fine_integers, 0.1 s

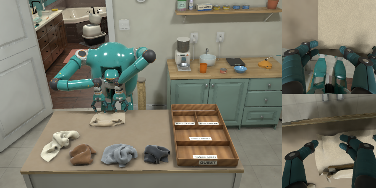R 344 -80 830, 0 0 -100, 5 100 0, 53, tips 0 -36 146, 12 34 147, -12 34 147. L 338 73 829, 0 0 -100, 12 -99 0, 52, tips 0 35 145, 12 -34 147, -12 -34 146. Base. Camera 1991 280 1878, -87 -3 -48, -1 100 -3
34392,-7971,82970,-778,-31390,20,5253,0,-3554,14565,1152,3405,14655,-1152,3412,14685,33794,7304,82916,-31333,-1957,-7,5216,0,3506,14546,1152,-3430,14667,-1151,-3411,14646,0,0,0

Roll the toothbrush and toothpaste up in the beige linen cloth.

34792,-7743,82671,-778,-31381,-391,5285,0,-3581,14565,1151,3424,14648,-1151,3432,14678,33694,6922,82516,-31159,-1946,-24,5237,0,3503,14546,1151,-3461,14664,-1151,-3441,14642,7,-12,0
